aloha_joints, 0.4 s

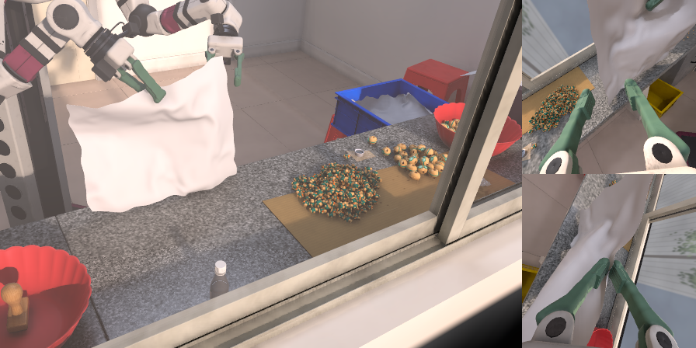R joints 8 35 135 33 -88 -34, 472 -302 1009, 71 15 -69, 66 -50 57, 1. L joints 35 -11 85 49 -80 -52, 542 -68 967, 24 -88 -41, -96 -26 0, 50. Torso joints 789. Camera 845 -1125 1433, -15 82 -56, 97 23 8
[0.610, -0.186, 1.485, 0.849, -1.390, -0.916, 0.50, 0.137, 0.613, 2.364, 0.581, -1.539, -0.591, 0.01, 0.789]

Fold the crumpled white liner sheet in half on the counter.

[0.609, -0.185, 1.485, 0.850, -1.390, -0.916, 0.50, -0.004, 0.304, 2.252, 0.210, -1.215, -0.969, 0.00, 0.789]
